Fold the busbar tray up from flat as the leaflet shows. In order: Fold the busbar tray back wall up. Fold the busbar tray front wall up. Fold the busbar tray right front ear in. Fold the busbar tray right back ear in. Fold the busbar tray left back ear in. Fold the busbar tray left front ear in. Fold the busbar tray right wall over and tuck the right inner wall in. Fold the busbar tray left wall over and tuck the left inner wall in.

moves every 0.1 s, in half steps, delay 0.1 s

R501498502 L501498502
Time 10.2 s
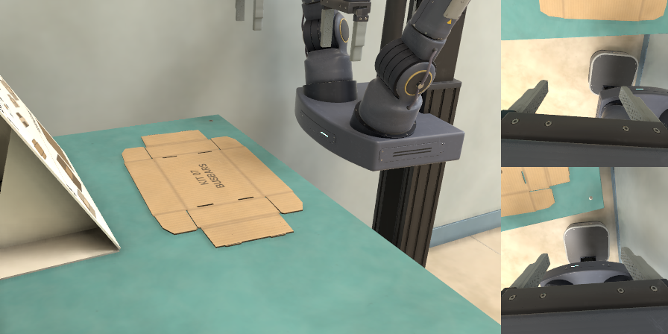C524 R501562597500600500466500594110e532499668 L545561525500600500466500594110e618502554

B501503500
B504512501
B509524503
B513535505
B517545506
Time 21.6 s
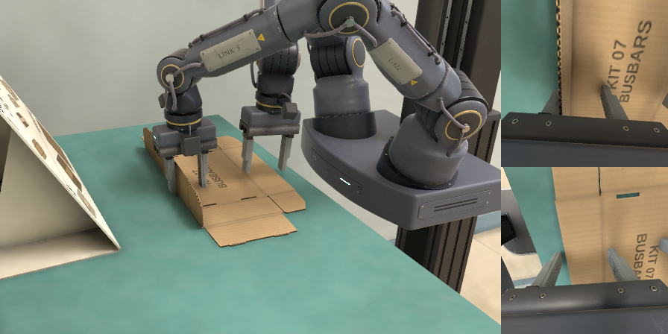C524 R510620514493600497408493461070e514511576 L473623498504600502592496539050e537528476

R501526502
R493522499500498500500
R485510494
R480508493
R474506491
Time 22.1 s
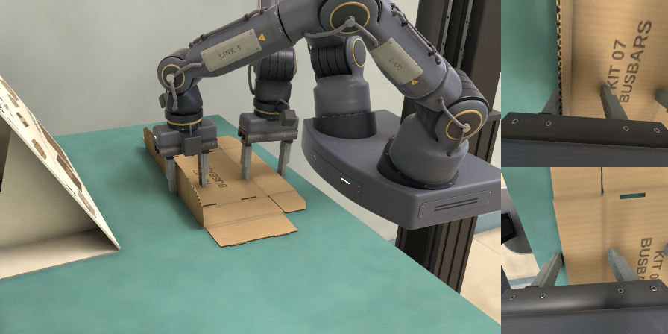C524 R509623514495600498409495460071e512513574 L473623498504600502592496539050e537528476

R480504493
R483498494
R483492494
R488488495
R501490502
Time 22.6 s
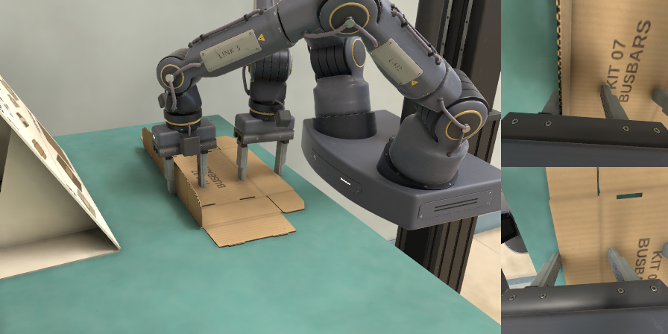C524 R508623514496600498409496460072e511514574 L472623498503600502592496539050e537528476

R510494506
R513502507
R506510503
R495510498
R488508495
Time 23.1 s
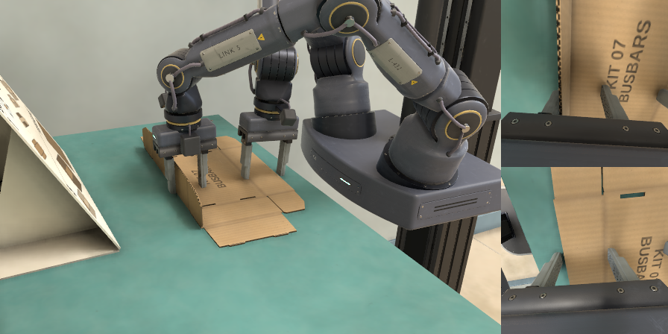C524 R510623514494600497409493460070e513512574 L473623498504600502592496539050e537528476

R482506492
R476504490
R483500494
R483496494
R484488493
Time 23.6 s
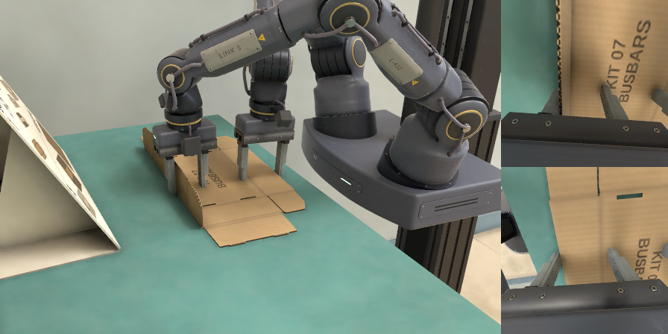C524 R508623514496600498409496459072e511514574 L472623498503600502592496539050e537528476

R485482494
R484476493
R482470492496500509500
R476464490491500517500
R473462488487500526500
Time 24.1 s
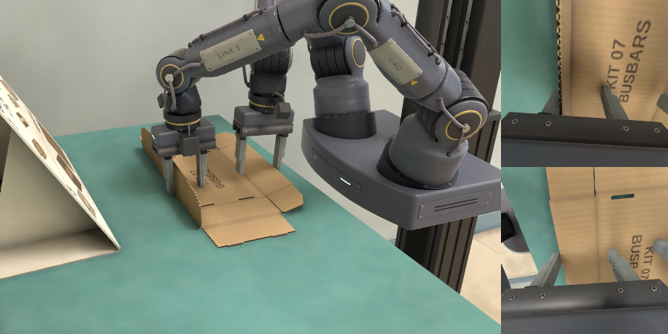C524 R507617513492600497409491459072e514511577 L472623498503600502592497540051e537528476

R466460485485502531500
R461462483485502531483
R455466482484500532500
R458478482485500531467
R462490485489500529500
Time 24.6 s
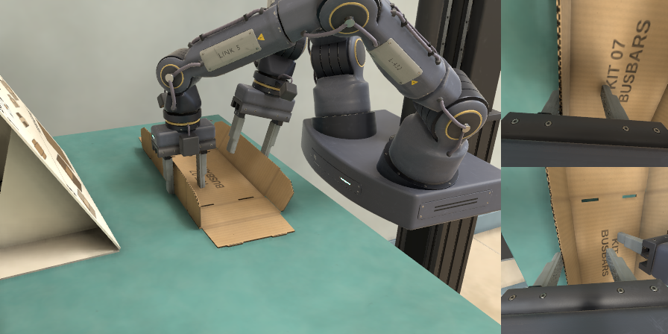C524 R500609510471595487413468462058e521506580 L472623498503600502592497539051e537528476

R459504484490500524484
R459518484490500519500
R463526484493502516500
R477520492496500509500
R495510498499500503500
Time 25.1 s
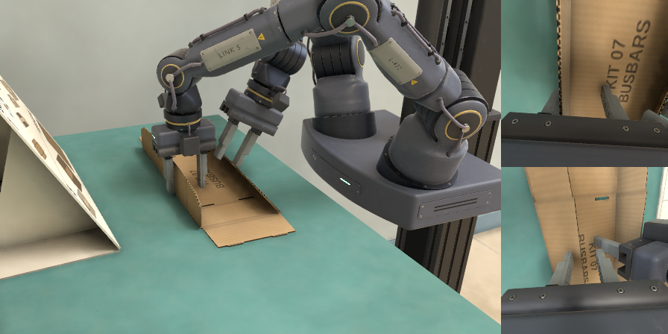C524 R490612506455587480420451465035e524506573 L472623498503600502592497540051e537528476

R520492512505500493500
R543478524510500481500
R559462540511500475500
R561456555511500475500
R544464574510500474500
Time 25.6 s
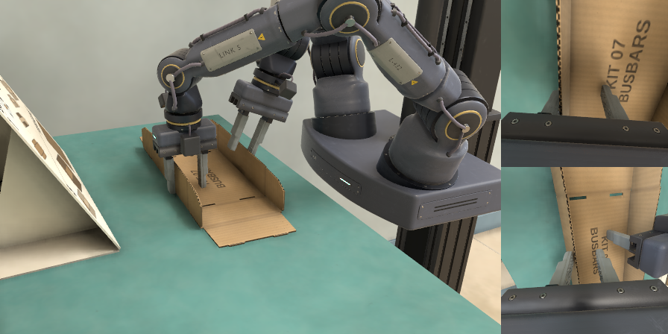C524 R500607512468594486414465462035e524505580 L472623498503600502592497539051e537528476

R522478591512500473465
R503492599512500473500
R492500599512500473500
R482508598512500473500
R475512594511500478500
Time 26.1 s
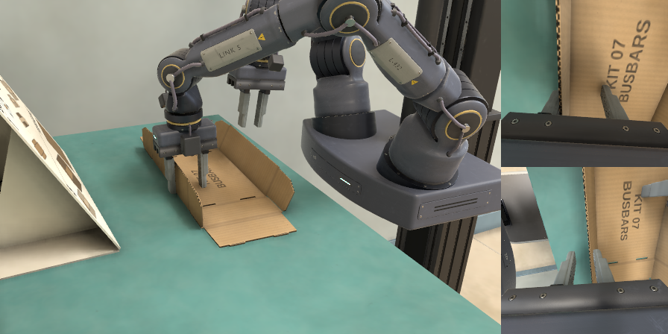C524 R502603536492600496409491460019e524502601 L473623498503600502592496539051e537528476

R473516594507500487500
R472518592
R475516581
R478514567
R488508536
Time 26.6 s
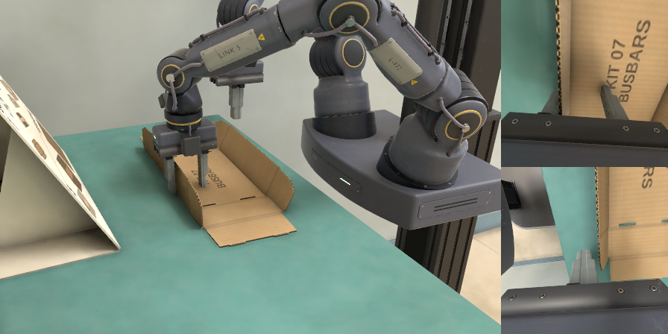C524 R494608560500600499409500460000e526502613 L473623498504600502592496539051e537528476

R496502514
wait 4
R502500499
hold
hold
R499542498
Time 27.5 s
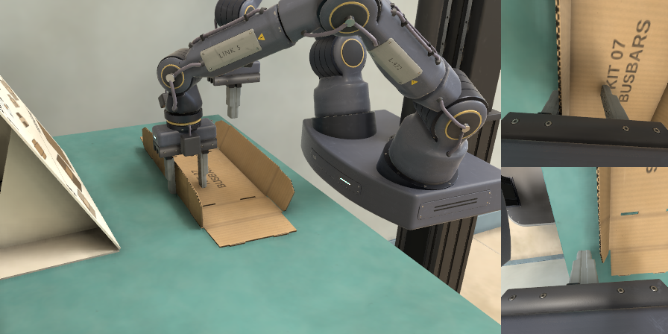C524 R493609563500600500409500460000e527502615 L473623498504600502592496539051e537528476

R489580497
R461562488
R436518476
R435494459500500500500
R448486440
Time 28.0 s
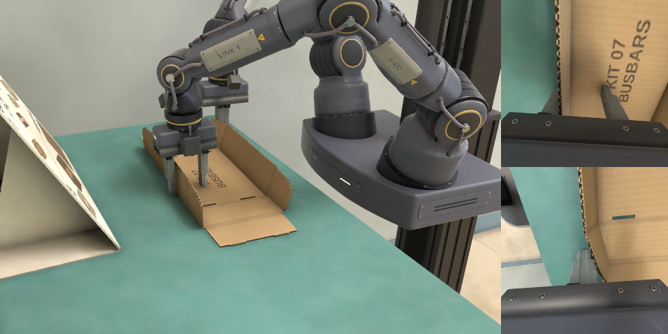C524 R485620560500600500409500460000e515507608 L473623498504600502592496539051e537528476

R467484422
R488486415
R510496421
R526504432
R542510453
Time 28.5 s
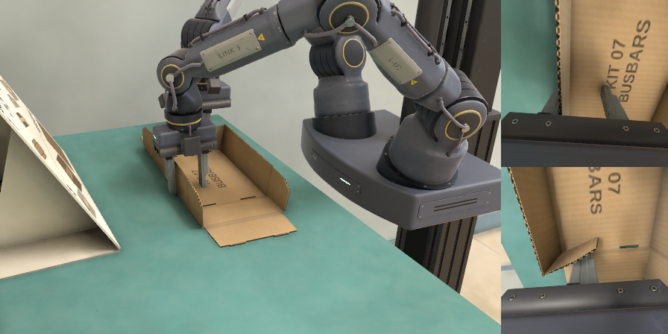C524 R478618541501600500409501459000e507512596 L473623498504600502592496539051e537528476

R550512474
R541508491
R522500499
R489476509
R462452519
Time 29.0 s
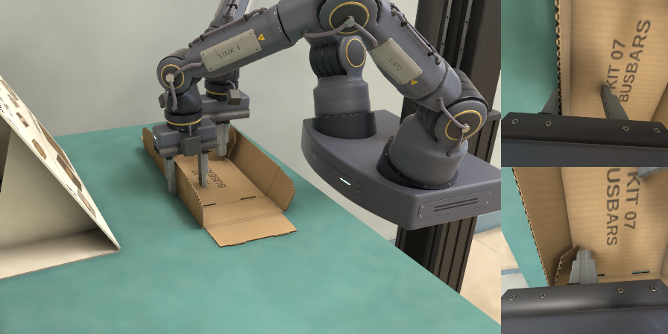C524 R487620534500600500409500460000e509511590 L473623498504600502592496539051e537528476

R451432532
R448426538
R432442534
R416464522
R405486510
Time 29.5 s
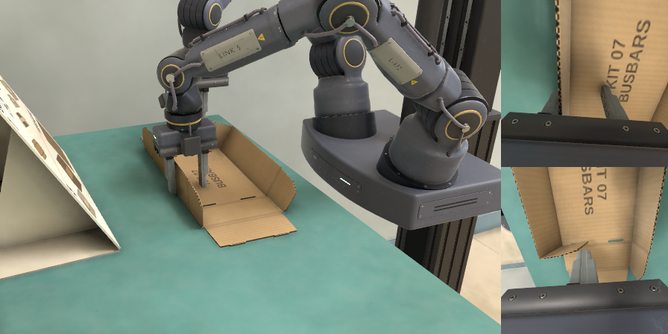C524 R471603542500600500409500459000e509510600 L473623498504600502592496539051e537528476

R402500502
R402508498
R405516494
R420538488
R443552484
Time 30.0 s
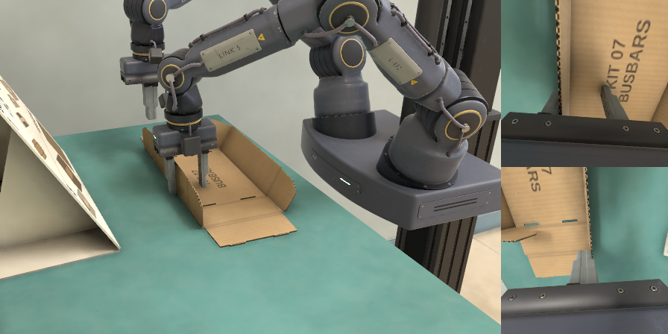C524 R447604542501600500409501459000e498519594 L473623498504600502592496539051e537528476

R472538491
R494512497
hold
R502498499
R503504501
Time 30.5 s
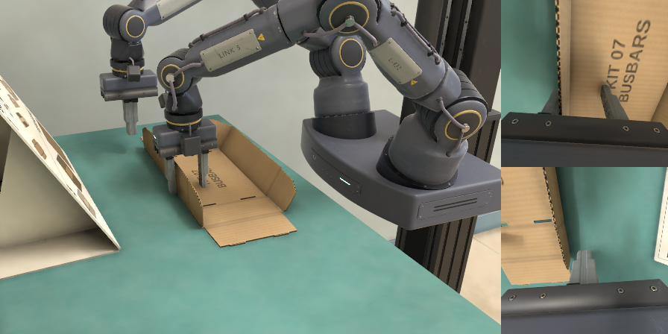C524 R439611540501600500409500459000e493526590 L473623498504600502592496539051e537528476

R506532503
R514558508
R539544520
R563514531
R577498518
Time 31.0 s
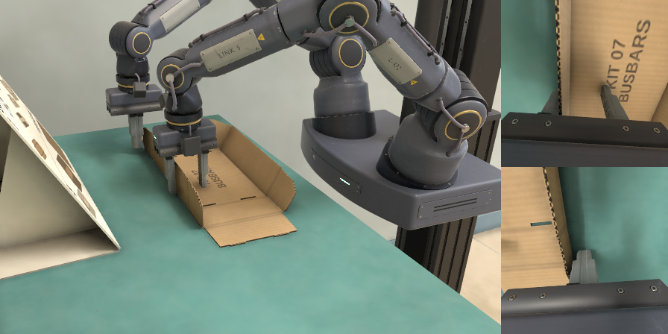C524 R443620542501600500409501459000e492526591 L473623498504600502592496539051e537528476

R583498497
R578498467
R563498448
R540498436
R522498430
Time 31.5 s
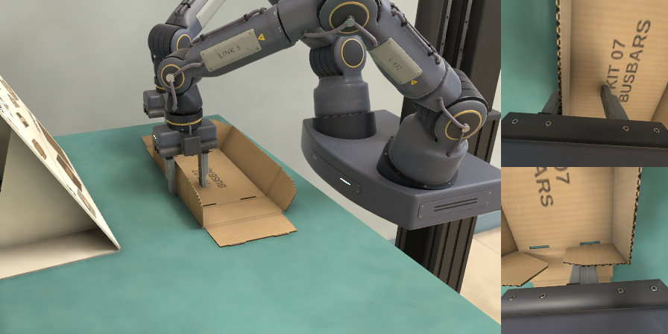C524 R462620538500600500408500460000e500518592 L473623498504600502592496539051e537528476

R499500434
R485500444
R480500461
R492498482
R525492500
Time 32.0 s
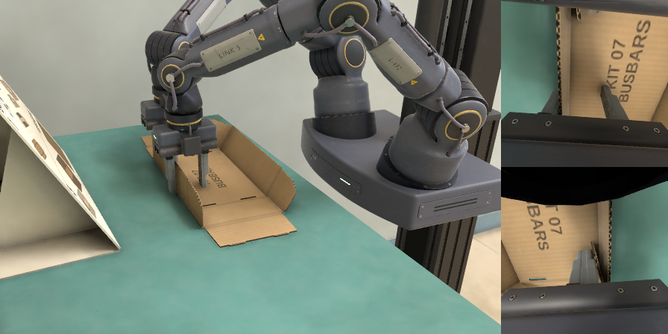C524 R462620522501600500409501460000e497523580 L473623498504600502592496539051e537528476

R557484511
R570488527
R565496534
R540500526
R511502512500500500540
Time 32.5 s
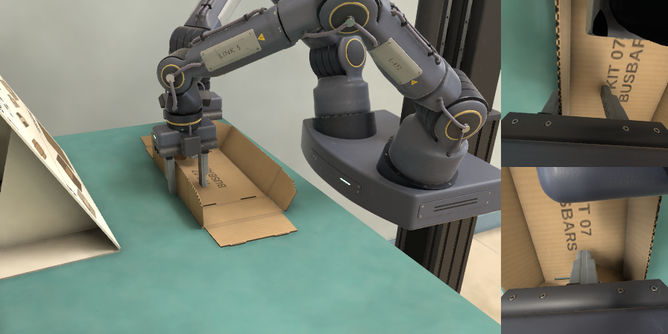C524 R475618527500600500409500460000e504516585 L473623498504600502592496539051e537528476

R493504504500500500540
R487506501500500500540
R490508499500500500540
R497510499500500500540
R500512500500500500540
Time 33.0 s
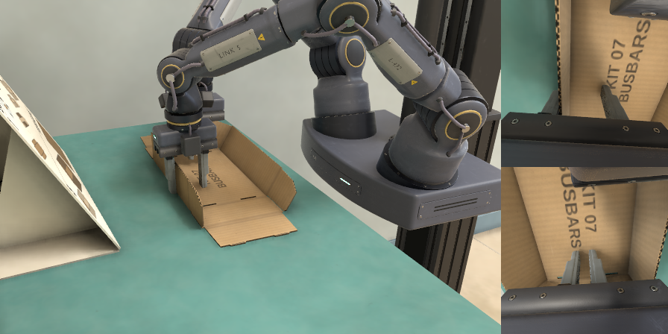C524 R474620528500600500409500460028e503517585 L473623498504600502592496539051e537528476

R502516499500500500535 L503510501500498500500
R503518501 L500494500500486500500
R503518501 L495472496498472501500
L487444489498466501500
L482430485499466503500
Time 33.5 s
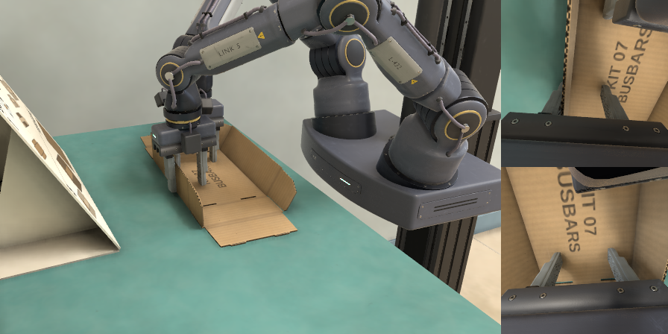C524 R474623528500600500409500460070e502518584 L472621498504600502587496549050e537527477

L482428476499468503500
L482432464498466501460
L483452445498466501460
L483474434498468501460
L489492424498466501460
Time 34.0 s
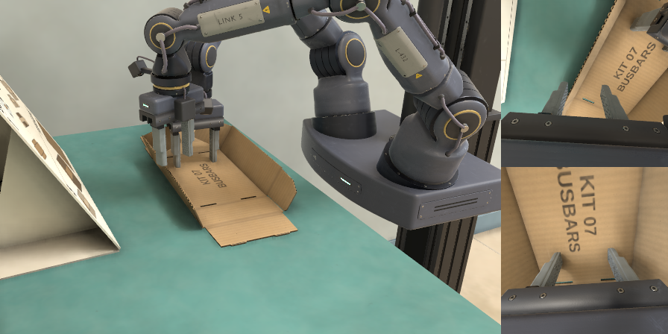C524 R474623528500600500409500459070e502518584 L467604489502600502568498574048e541523478

L496504424498468501467
L506514425498468501500
L515520429498466501500
L522522442498468501500
L520520454498470501500
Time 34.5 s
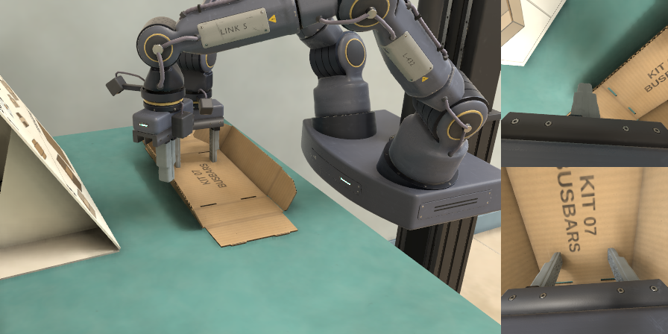C524 R474623528500600500409500459070e502518584 L467606469501600501541499591000e542525472

L513512474498480501500
hold
R501514502500500500500
hold
L501506502500498500500
L503544501500484500500
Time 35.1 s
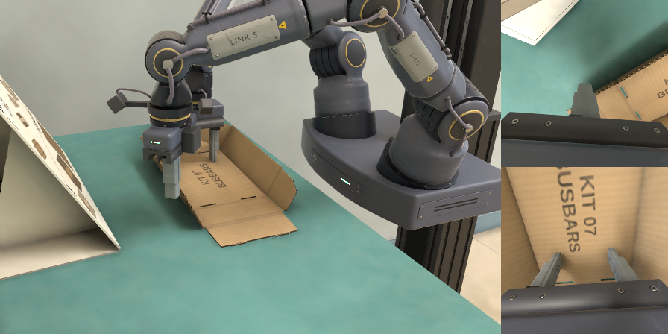C524 R474623528500600500409500459070e502518584 L470608462500600500527500596000e544525470

L513578502500470500500
L541560511500464500500
L566518527500464500500
L568490547501464502500
L554484563500464500500
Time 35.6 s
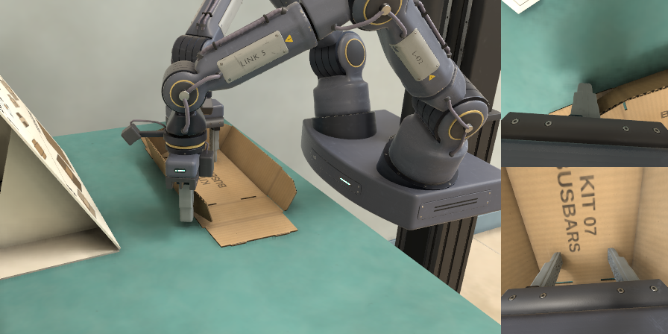C524 R474623528500600500409500459070e502518584 L478620465500600500502500600000e546523470

L533484578500462500500
L514488586500462500500
L492498580500464500500
L475506569499466498500
L459510546500478500500
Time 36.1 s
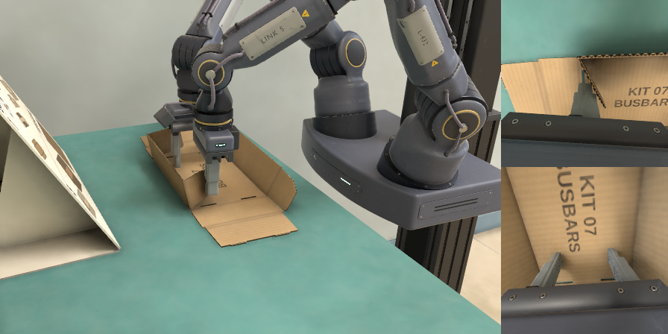C524 R474623528500600500409500459070e502518584 L484618486500600500465500594000e547515483

L452510529
L458508510
L473502501
L505480493
L538456486
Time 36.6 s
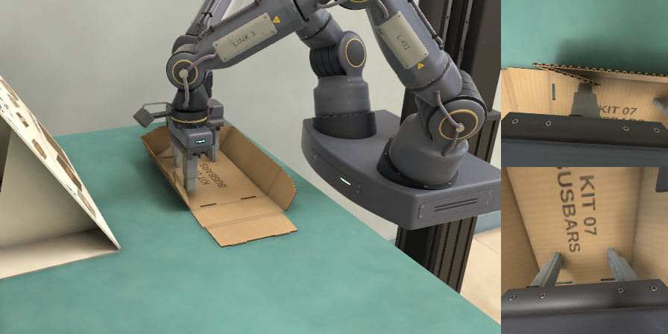C524 R474623528500600500409500459070e502518584 L474620491500600500458500591000e541520486

L553440477
L555434471
L564440471
L573454475
L584474487
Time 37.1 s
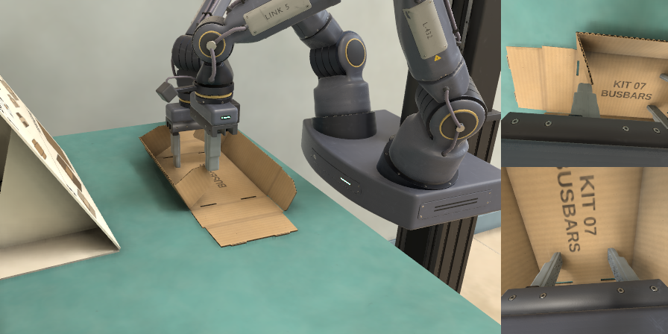C524 R474623528500600500409500459070e502518584 L487605485499600500459500591000e556509482

L590490497
L593500505
L594504509
L595508513
L592516517
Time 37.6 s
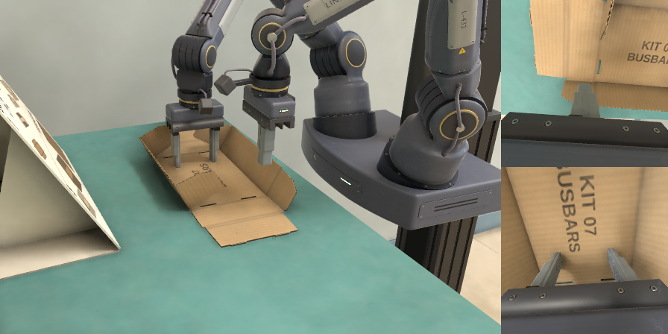C524 R474623528500600500409500459070e502518584 L511603484499600500459500591000e578502480

L570538518
L546554516
L524540510501500497500
hold
L501500502
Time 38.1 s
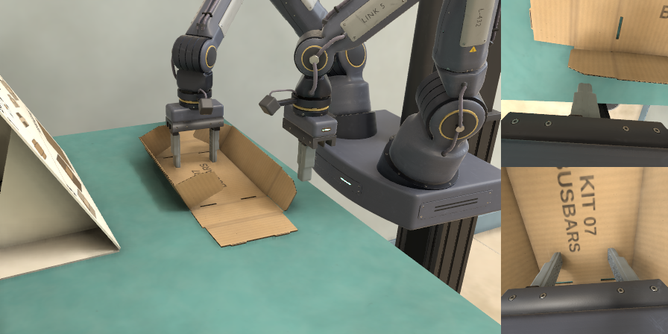C524 R474623528500600500409500459070e502518584 L528612488500600500459500591000e585500480

hold
L500504500
L496532498
L487556493
L463540479
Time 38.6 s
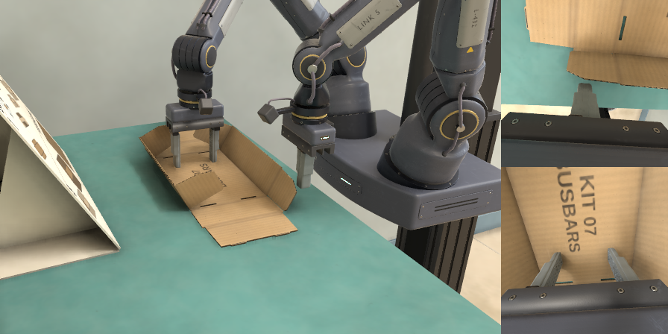C524 R474623528500600500409500459070e502518584 L526619488500600500459500591000e578502480

L441510469
L426490482
L420482504
L420482529
L425486547
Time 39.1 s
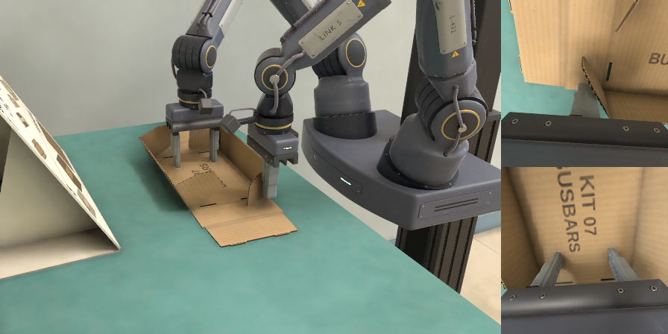C524 R474623528500600500409500459070e502518584 L509618485500600500459500591000e567505479

L444496559
L466506563
L492512560
L513512552
L524508542
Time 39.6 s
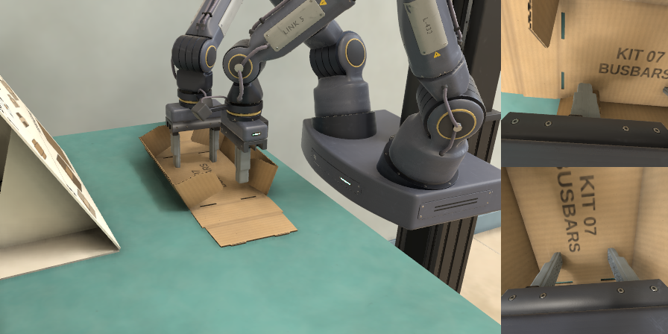C524 R474623528500600500409500459070e502518584 L499619500500600500459500591000e556508486

L520500523
L502476487
R504512502500502500500 L485452458503500501500
R503504501500516500500 L483446450
R503492501499530498500 L492450454503500501540
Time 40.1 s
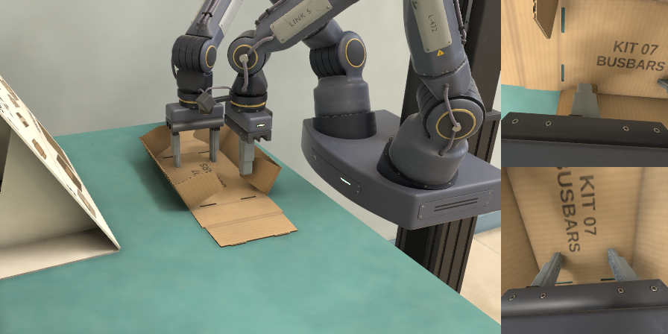C524 R474623528500600500408500461070e502518584 L500613498500600501459499591000e560506486

R502468503499538498500 L503454461501500502540
R502442503499538498500 L509458463501500502540
R502434503499538498500 L505468456501500502540
R500436504499538498500 L499480445503500501540
R496442514501538497500 L497494442502500499540
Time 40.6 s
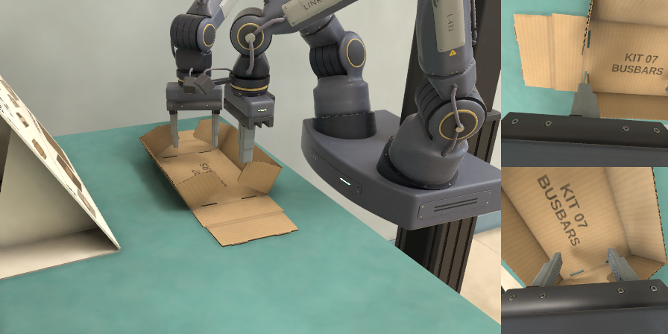C524 R474611528502600499400502495070e507513587 L500602486498600503459497591000e568504481

R490450524501536497500 L498504444500500500540
R484458537499536498500 L502512443501500502540
R480472550499538498500 L508518445501500502540
R480488557499538498500 L514524448501500502540
R478498558499538498500 L519526452503500501529
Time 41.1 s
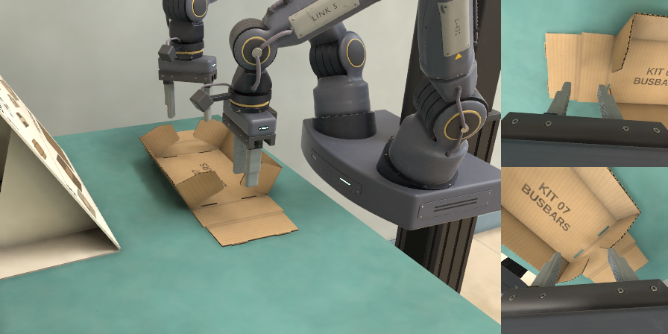C524 R470600537503600497405503530070e512508593 L500605471498600504459495591048e569506476

R475504558499538498500 L521532456
R477510557501536497500 L518538462
R478514554501536497500 L512540480501500502500
R478520554499538498500 L507536492
R478524551500536500500 L502518499
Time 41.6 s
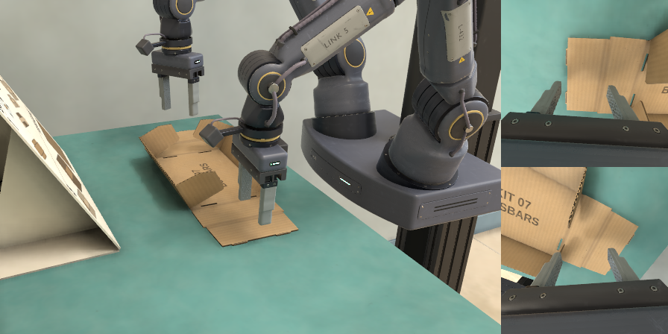C524 R463604554504600495423506564070e513507601 L504616461497600506459493591070e567509470

R479528549500536500500
R484536541499536498500 L501500502
R487542535499536498500
R492542523499538498500
R498534508499536498500
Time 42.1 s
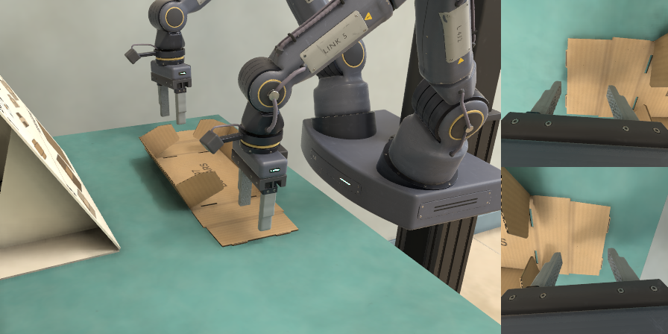C524 R458614564504600494451507587070e510510602 L504617461497600506459493591070e566510470

R501518502500520500500 L503498501
hold
R503500501
R503500501500500500500
R503502501 L501502502
R500520500 L502522503
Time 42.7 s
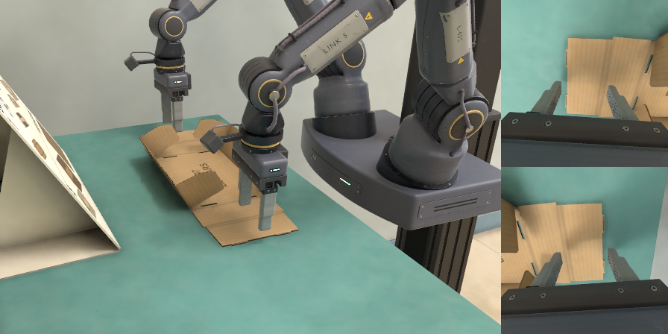C524 R458616564503600493459507591070e509510601 L504616461497600506459493591070e567510470

R500538500 L503540505
R502536496 L499536507500498500500
R505524493 L499520510
R507508487 L496508514501500502500
R510508481 L494508522
